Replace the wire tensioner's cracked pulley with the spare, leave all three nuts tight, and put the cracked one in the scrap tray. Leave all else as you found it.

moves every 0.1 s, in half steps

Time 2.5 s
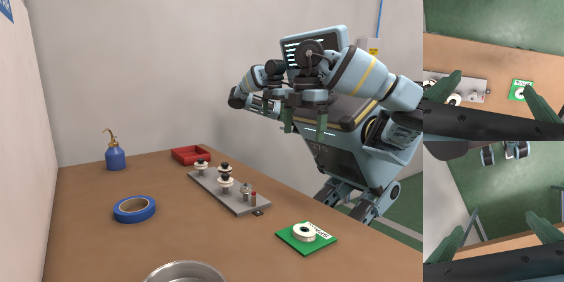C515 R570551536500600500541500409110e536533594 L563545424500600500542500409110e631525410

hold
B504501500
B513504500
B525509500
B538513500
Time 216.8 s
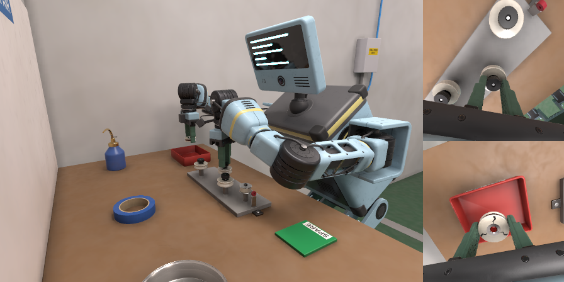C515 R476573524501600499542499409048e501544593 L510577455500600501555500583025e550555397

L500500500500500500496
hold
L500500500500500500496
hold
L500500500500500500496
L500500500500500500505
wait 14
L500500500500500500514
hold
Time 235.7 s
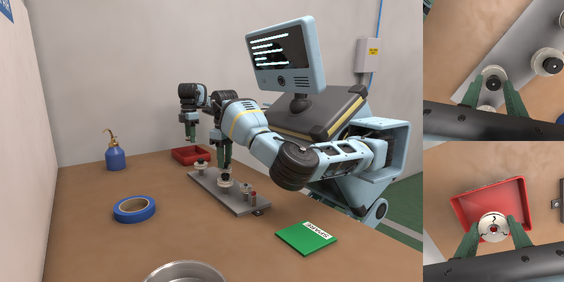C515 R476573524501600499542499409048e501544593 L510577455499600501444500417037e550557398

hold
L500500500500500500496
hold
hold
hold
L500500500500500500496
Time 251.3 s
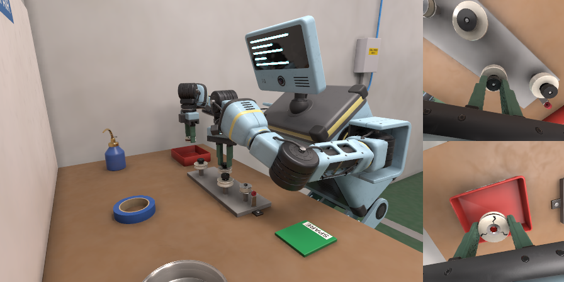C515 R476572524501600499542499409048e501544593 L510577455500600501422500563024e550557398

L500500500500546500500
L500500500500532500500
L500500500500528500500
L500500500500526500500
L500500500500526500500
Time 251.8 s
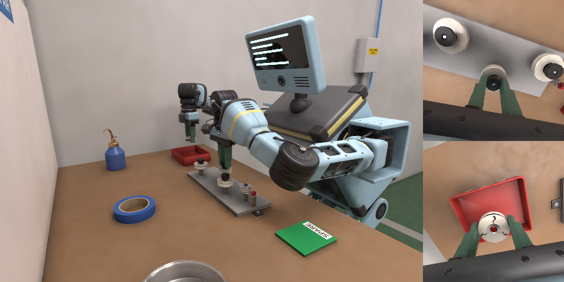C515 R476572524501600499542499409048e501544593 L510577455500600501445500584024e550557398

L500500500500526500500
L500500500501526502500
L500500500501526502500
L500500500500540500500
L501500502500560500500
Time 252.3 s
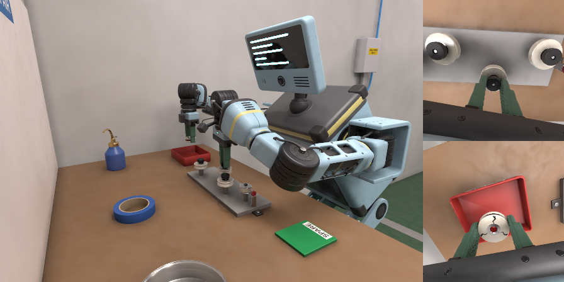C515 R476573524501600499542499409048e501544593 L510577455500600501469499595024e550557398

L501500502500574500500
L500500500500566500500
L498500501501546502500
L500500500501532502500
L501500502500528500500
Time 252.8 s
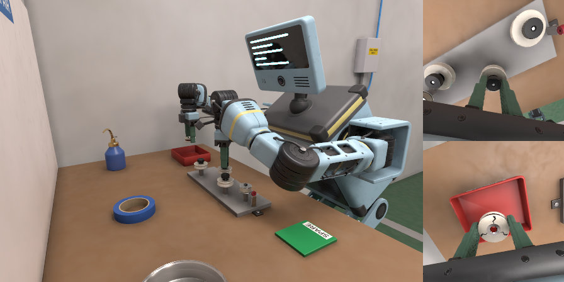C515 R476573524501600499542499409048e501544593 L511577455500600501524499597024e550557398

L500500500500526500500
L500500500500526500500
L500500500500528500500
L500500500500528500500
L500500500500526500500
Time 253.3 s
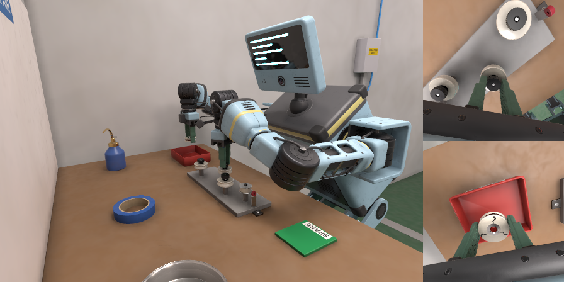C515 R476573524501600499542499409048e501544593 L511577455500600500548500588024e550557398

L500500500500520500500
hold
hold
L500500500500500500514
hold
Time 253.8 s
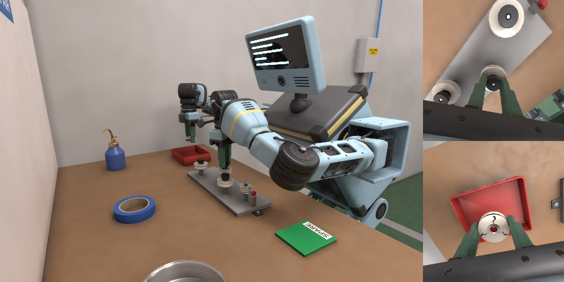C515 R476573524501600499542499409048e501544593 L511577455500600500555500583032e550556398

hold
hold
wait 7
L500500500500486500500
L500500500500462500500
L500500500500444500500
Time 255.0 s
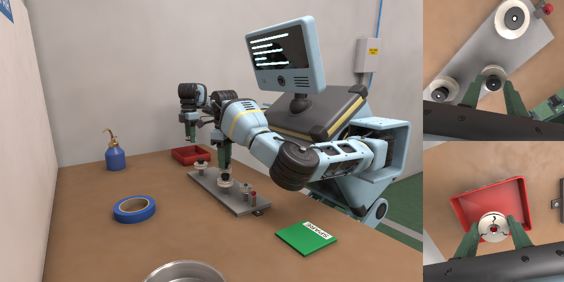C515 R476573524501600499542499409048e501544593 L511577455500600500543500590038e550556398

L500500500500440500500
L500500500500440500500
L500500500500440500500
L500500500500438500500
L500500500502440499500
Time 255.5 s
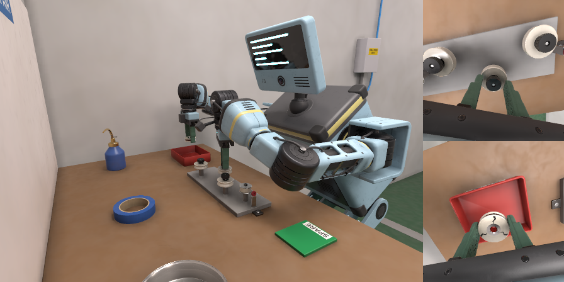C515 R476573524501600499542499409048e501544593 L510577455500600500487500599038e550557398

L500500500502440499500
L500500500499440498500
L500500500499440498500
L500500500500440500500
L500500500500440500500
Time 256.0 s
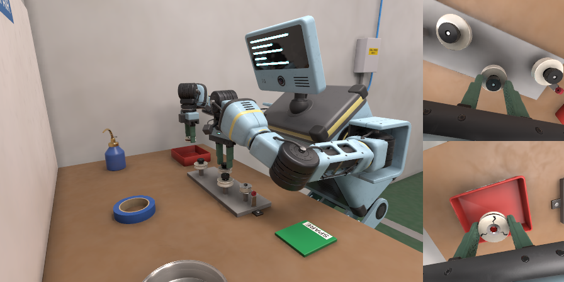C515 R476573524501600499542499409048e501544593 L510577455500600501435500576038e550557398

L500500500500440500500
L501500502500440500500
L500500500500438500500
L500500500500440500500
L500500500500440500500
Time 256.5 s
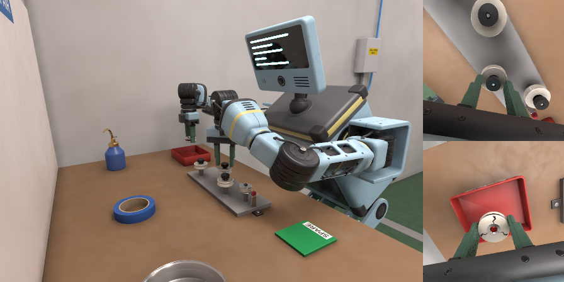C515 R476573524501600499542499409048e501544593 L510577455500600501404499527038e550557398

L500500500502440499500
L500500500502440499500
L500500500499440498500
L500500500499440498500
L500500500500440500500
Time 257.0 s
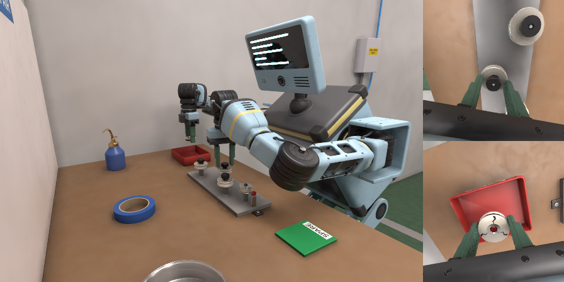C515 R476573524501600499542499409048e501544593 L510577455500600501405500470038e550557398

L499500498500438500500
L499500498500438500500
L500500500500440500500
L501500502500440500500
L501500502500454500500
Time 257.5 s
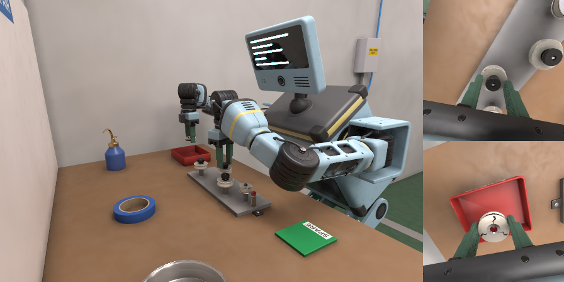C515 R476573524501600499542499409048e501544593 L510577455499600501433500426038e550557398

L500500500500478500500
hold
hold
hold
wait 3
L500500500500500500496
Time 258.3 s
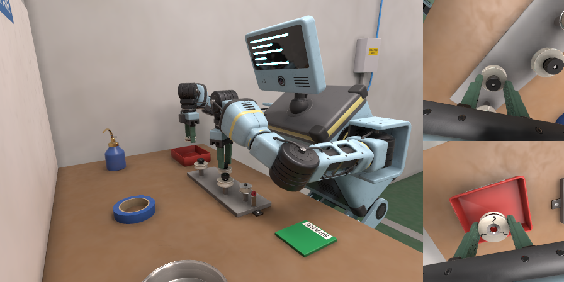C515 R476573524501600499542499409048e501544593 L510577455499600501445500417038e550557398

hold
L500500500500500500496
hold
L500500500500500500496
hold
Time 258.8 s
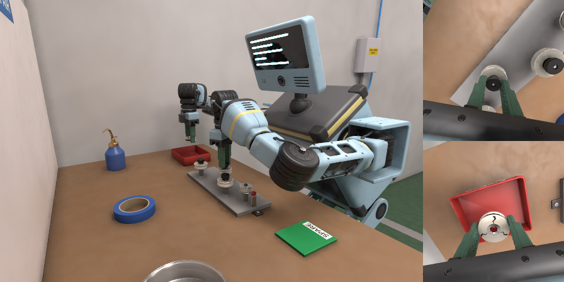C515 R476573524501600499542499409048e501544593 L510577455499600501445500417026e550557398

L500500500500500500496
hold
L502500499500500500496
hold
L500500500500500500496
L500500500500500500505
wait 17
L500500500500518500500
L500500500500550500500
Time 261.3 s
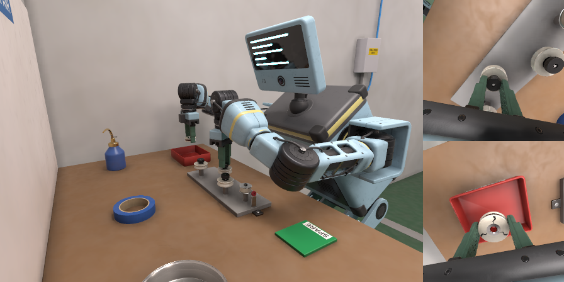C515 R476573524501600499542499409048e501544593 L510577455499600501441500419024e550557398

L502500499500572500500
L502500499500566500505
L500500500500546500500
L500500500500532500500
L500500500500528500500
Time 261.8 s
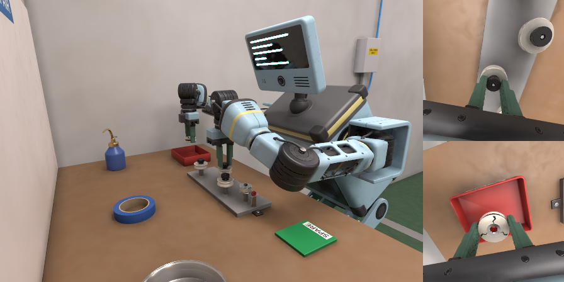C515 R476573524501600499542499409048e501544593 L510577455500600501409500458024e550557398

L500500500500526500500
L500500500500526500500
L500500500500528500500
L500500500500528500500
L500500500500528500500
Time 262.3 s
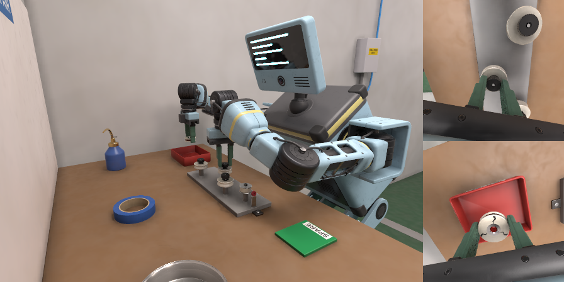C515 R476573524501600499542499409048e501544593 L510577455500600501402500482024e550557398

L500500500500538500500
L500500500500560500500
L500500500500574500500
L500500500501578502500
L500500500501578502500
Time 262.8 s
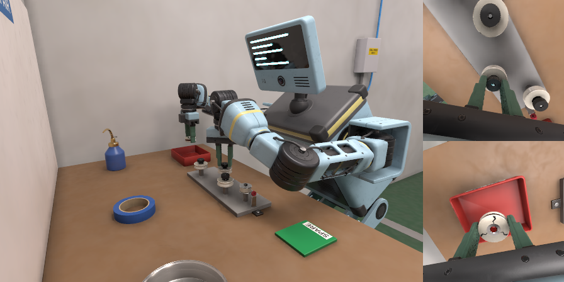C515 R476573524501600499542499409048e501544593 L510577455500600501407500537025e550557398

L500500500498580501500
L500500500498568501500
L500500500500546500500
L500500500500532500500
L500500500500528500500
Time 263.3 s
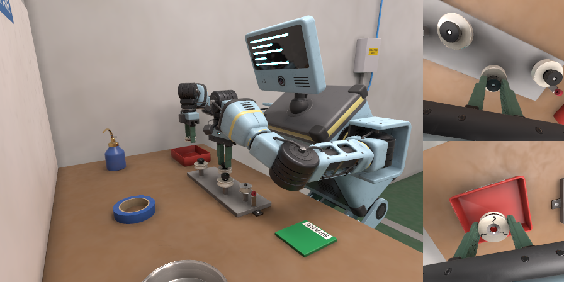C515 R476573524501600499542499409048e501544593 L510577455501600501437500578024e550556398

L500500500500526500500
L500500500500526500500
L500500500500526500500
L500500500501526502500
L500500500501526502500
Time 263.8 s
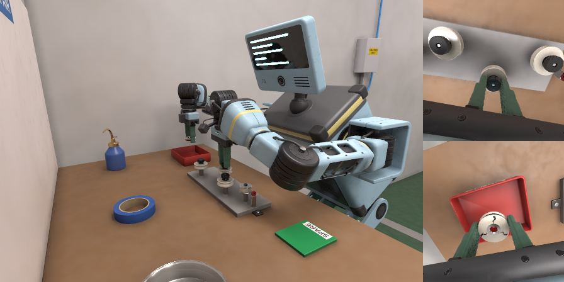C515 R476573524501600499542499409048e501544593 L510577455501600501458500591024e550556398

L502500499500540500500
L502500499500560500500
L500500500500574500500
L500500500500566500500
L500500500500546500500
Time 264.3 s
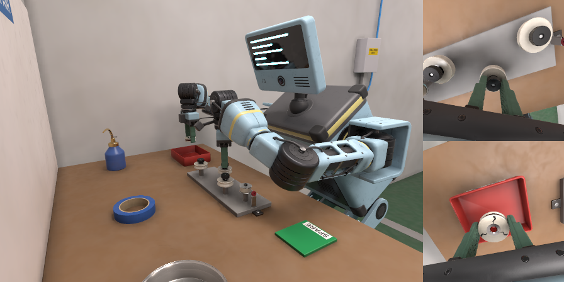C515 R476573524501600499542499409048e501544593 L510577455501600501512499599024e550557398

L500500500500532500500
L500500500500528500500
L500500500500528500500
L500500500500528500500
L500500500500526500500
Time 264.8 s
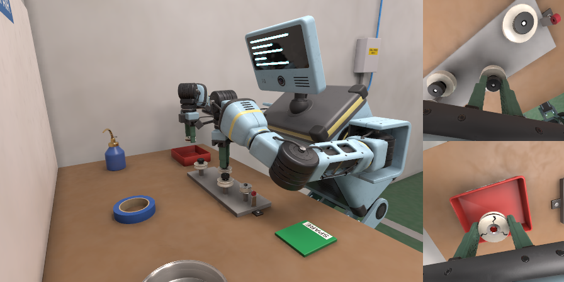C515 R476573524501600499542499409048e501544593 L510577455501600500536499593024e550556398

L500500500500526500500
L500500500501526502500
L500500500501520502500
L502500499500510500500
hold
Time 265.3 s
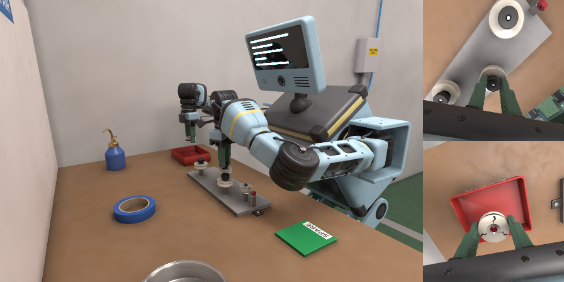C515 R476573524501600499542499409048e501544593 L510577455500600501555499583024e550557398

hold
L500500500500500500515
L500500500500500500513
hold
hold
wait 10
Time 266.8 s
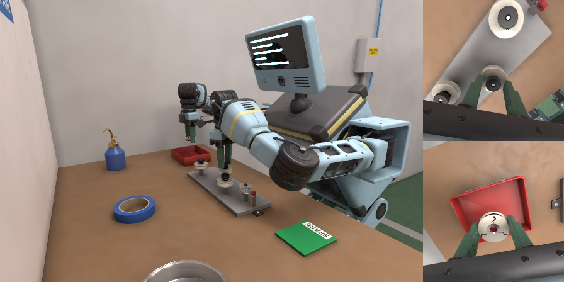C515 R476573524501600499542499409048e501544593 L510577455500600501555499583037e550557398

L500500500500486500500
L500500500500462500500
L500500500500444500500
L500500500500438500500
L500500500500440500500
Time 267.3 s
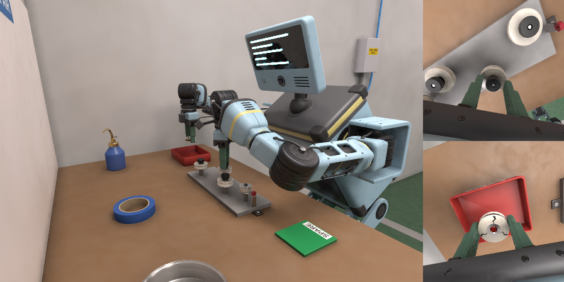C515 R476573524501600499542499409048e501544593 L510577455500600501521499598037e550557398

L500500500500440500500
L500500500500440500500
L500500500500440500500
L502500499502440499500
L502500499502440499500
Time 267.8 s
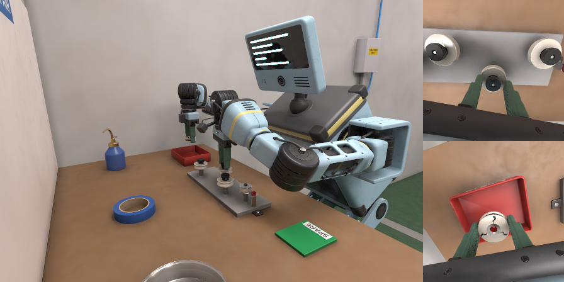C515 R476573524501600499542499409048e501544593 L510577455500600501470499595037e550557398

L500500500499440498500
L498500501499440498500
L498500501500438500500
L500500500500438500500
L502500499500440500500
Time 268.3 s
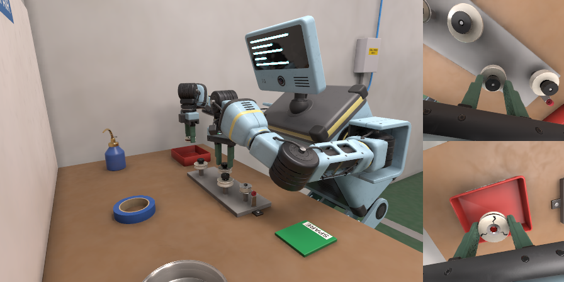C515 R476573524501600499542499409048e501544593 L510577455500600501422499563037e550557398

L500500500500440500500
L500500500500440500500
L500500500500440500500
L500500500500440500500
L500500500502440499500
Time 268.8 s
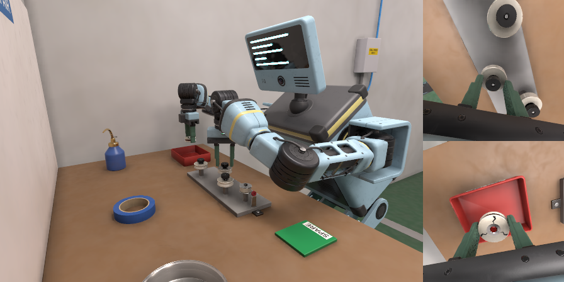C515 R476573524501600499542499409048e501544593 L510577455499600501400499504037e550557398

L500500500502440499500
L500500500499438498500
L500500500499440498500
L500500500500440500500
L500500500500440500500
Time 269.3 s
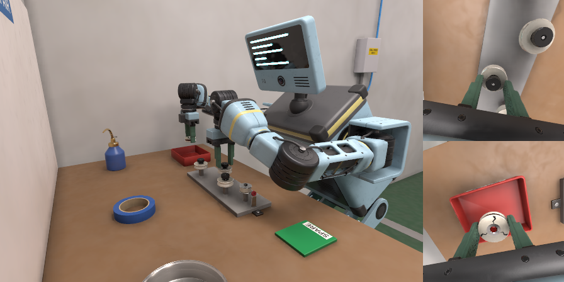C515 R476573524501600499542499409048e501544593 L510577455500600501414500448037e550557398

L500500500500440500500
L501500502500440500500
L503500501500454500500
L502500499500478500500
hold
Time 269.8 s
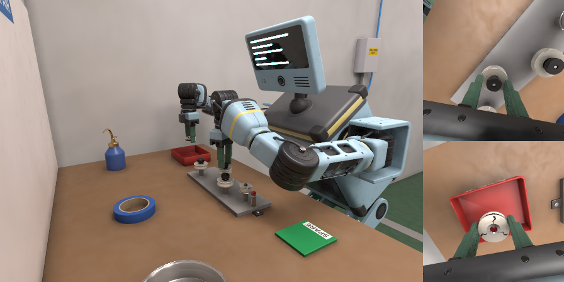C515 R476573524501600499542499409048e501544593 L510577455499600500445500417037e550557398

hold
hold
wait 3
L499500498500500500496
hold
L500500500500500500496
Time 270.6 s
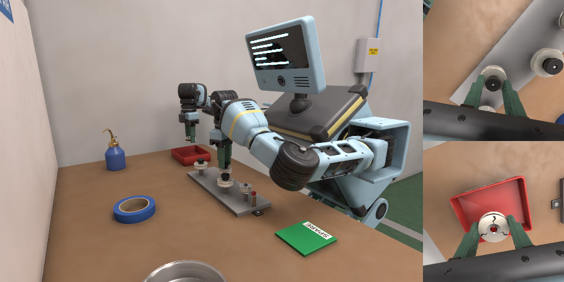C515 R476573524501600499542499409048e501544593 L510577455499600500445500417029e550557398

hold
L500500500500500500496
hold
L500500500500500500496
hold
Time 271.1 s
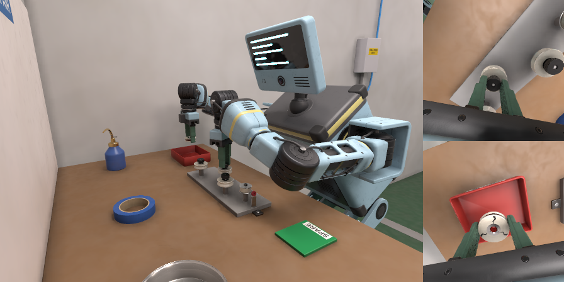C515 R476573524501600499542499409048e501544593 L510577455500600500445500417023e550557398

hold
L500500500500500500496
L500500500500500500496
L500500500500500500505
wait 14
L500500500500518500500
L500500500500550500500
L500500500500572500500
L499500498500566500505
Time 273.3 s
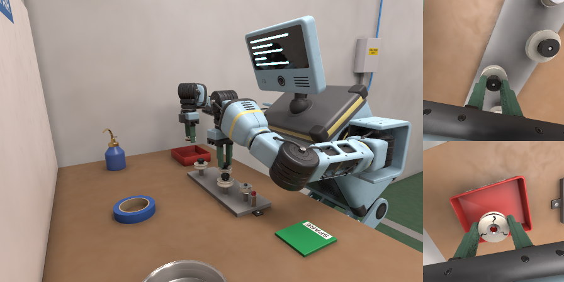C515 R476573524501600499542499409048e501544593 L510577455500600501422500438025e550557398

L499500498500546500500
L499500498500532500500
L500500500500528500500
L500500500500526500500
L500500500500526500500
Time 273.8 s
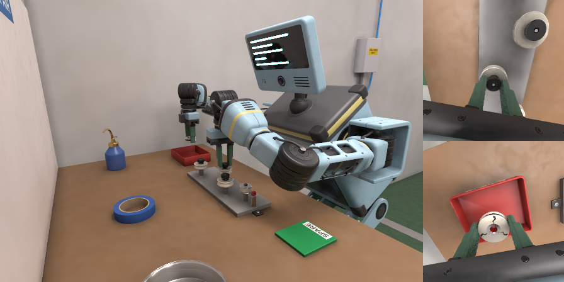C515 R476573524501600499542499409048e501544593 L510577455500600501406500467024e550557398

L500500500500528500500
L500500500498528501500
L500500500499526503500
L500500500501538502500
L500500500500560500500
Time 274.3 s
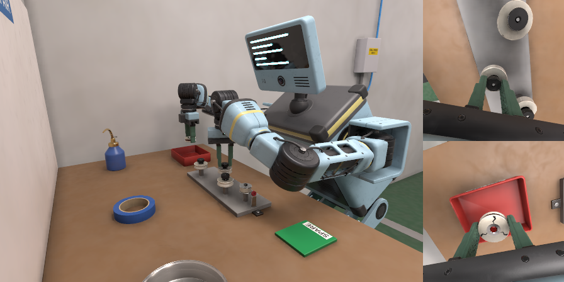C515 R476572524501600499542499409048e501544593 L510577455500600501400500502024e550557398

L500500500500574500500
L500500500500578500500
L500500500500580500500
L500500500498580501500
L500500500499566503500
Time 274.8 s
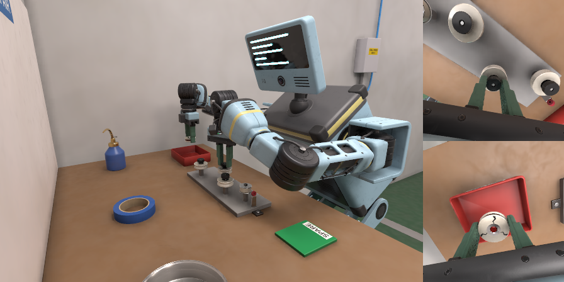C515 R476573524501600499542499409048e501544593 L510577455500600500426500567024e550557398

L500500500501546502500
L500500500500532500500
L500500500500528500500
L500500500500528500500
L500500500500526500500
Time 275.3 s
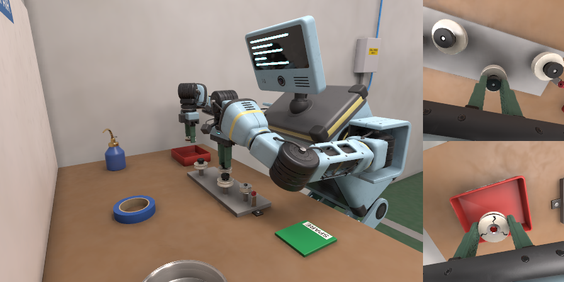C515 R476573524501600499542499409048e501544593 L510577455500600501447499585024e550557398

L500500500500526500500
L500500500500526500500
L500500500500526500500
L500500500500538500500
L501500502500560500500
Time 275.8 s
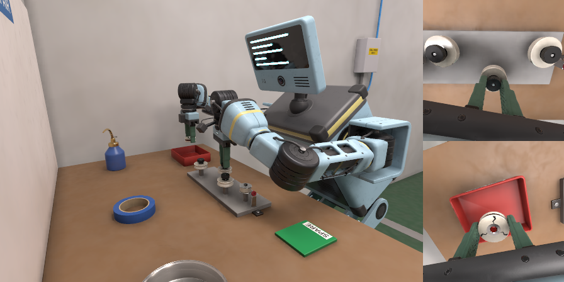C515 R476573524501600499542499409048e501544593 L510577455500600501479500598025e550557398

L500500500501576502500
L500500500501566502500
L500500500500544500500
L500500500500532500500
L500500500500528500500
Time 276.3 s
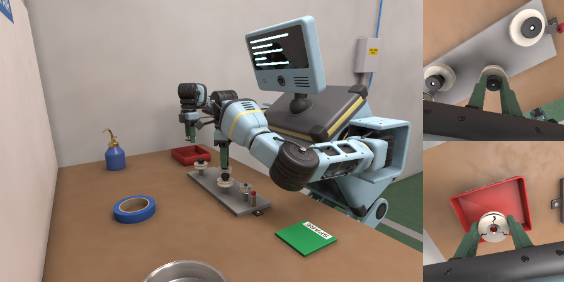C515 R476573524501600499542499409048e501544593 L510577455500600501524499597024e550557398

L500500500500528500500
L500500500500528500500
L500500500500526500500
L500500500500526500500
L500500500500526500500
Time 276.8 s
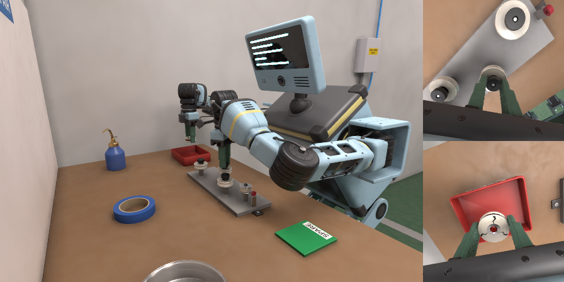C515 R476573524501600499542499409048e501544593 L510577455500600500549499587024e550557398

L500500500500520500500
L500500500500510500500
hold
hold
L500500500500500500515e502492496
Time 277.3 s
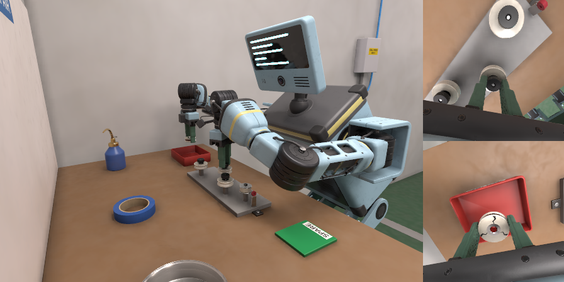C515 R476573524501600499542499409048e501544593 L510577455500600500555499583024e550557398

L500500500500500500513
hold
L500500500
hold
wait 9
L500500500500478500500e508480490
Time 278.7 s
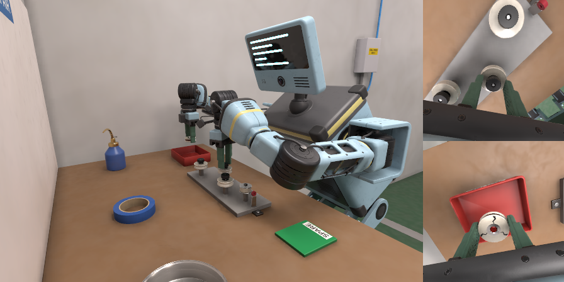C515 R476573524501600499542499409048e501544593 L510577455500600501553499585037e550556397

L500500500500450500500e513456484
L501498502500426500500e523430480
L501498502500410500500e520434487
L500498500500400500500
L500504500502396499500e506482498
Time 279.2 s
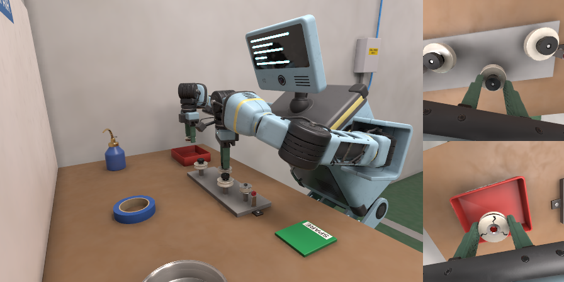C515 R476573524500600499542499409048e501543593 L511577455500600500477500597037e554542394

L499500498502394499500
L502498499502394499500
L500498500500394500500e506482498
L500500500499396498500
L500500500499396498500e506482501
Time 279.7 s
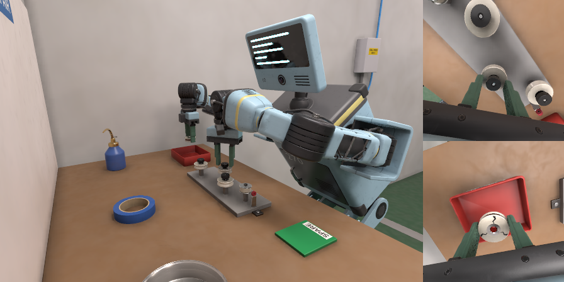C515 R476572524500600499542499409048e501543593 L510577455500600501405500532037e555537394

L500502500502396499500
L500498500500396500500e507480500
L502498499499396498500
L500500500500398500500e507480503
L498502501502406499500
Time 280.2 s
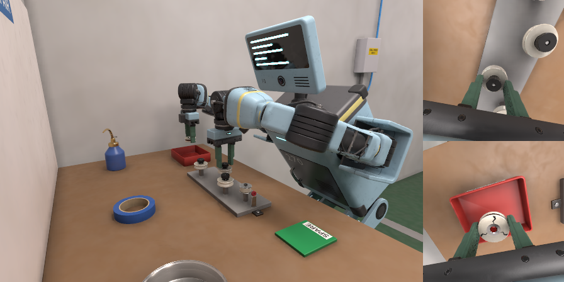C515 R476573524501600499542499409048e501544593 L510577455500600501421500439037e557533394

L500500500502426499500
L500498500500448500500e504486502
L500500500500472500500
hold
hold
